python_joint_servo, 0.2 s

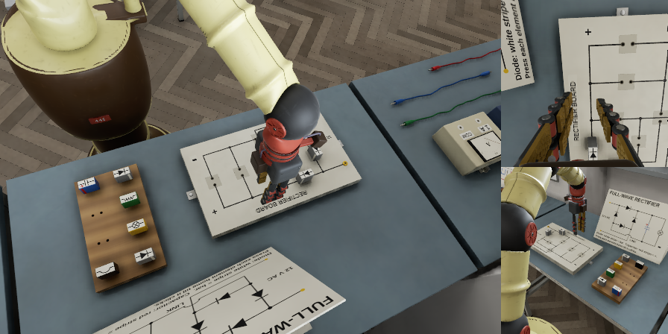R joints -30 35 20 67 1 58 117, 650 359 104, 0 1 -100, -100 -5 0, 38. Torso joints 259. Camera 883 170 743, -40 24 -88, 35 93 9
arm.servo_j([-0.522, 0.609, 0.349, 1.165, 0.009, 1.012, 2.041])
arm.gripper.move(0.038)
torso.move(0.259)

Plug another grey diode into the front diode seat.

arm.servo_j([-0.451, 0.563, 0.372, 1.218, 0.003, 0.986, 1.973])
